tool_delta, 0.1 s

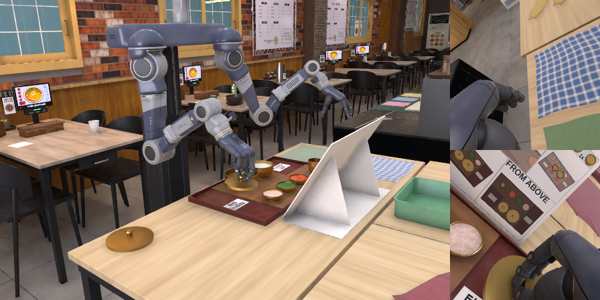R 42 429 1155, 0 100 -1, 84 0 -54, 1, tips 14 36 124, 23 45 123, 4 59 126, -10 43 56, -22 41 51. L 482 364 1711, 0 100 0, -94 0 35, 96, tips 15 12 123, 21 -106 124, 4 -106 125, -13 -107 122, -28 -104 102. Base. Camera 547, -1 28 96, 100 4 0

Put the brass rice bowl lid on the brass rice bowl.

R535490499500501497499t497516494i499496498m501485492r500500500l500500500 L500500500 B500500500
